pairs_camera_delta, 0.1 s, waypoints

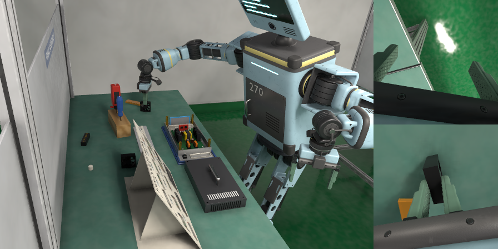R -238 -132 1829, -5 89 46, -11 45 -88, 19. L 405 185 1038, -6 89 45, 97 16 -19, 110. Base. Camera 806, 6 -88 -46

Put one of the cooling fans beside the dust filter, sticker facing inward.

R: position x=+1 y=-7 z=-4 rotation rx=-0.3 ry=-0.1 rz=+0.1 grip=-19 | L: position x=+0 y=+0 z=+0 | base forward=+1 left=+0 turn_left=+0.0
